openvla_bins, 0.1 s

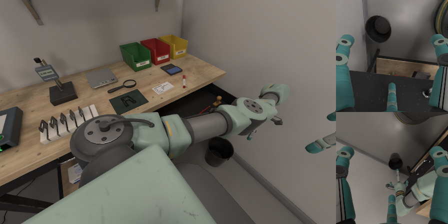R 372 65 246, 0 68 73, -58 -59 56, 142, tips 0 -82 147, 71 41 147, -71 41 147. L 450 77 690, 1 66 75, -29 72 -63, 142, tips 0 82 146, 71 -41 147, -71 -41 147. Camera 617, 0 -68 -73

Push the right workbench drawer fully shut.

128 128 128 128 128 128 255 128 128 128 128 128 128 128 128 128 122 124 135 132 126 131 255 128 128 128 128 128 128 128 128 128
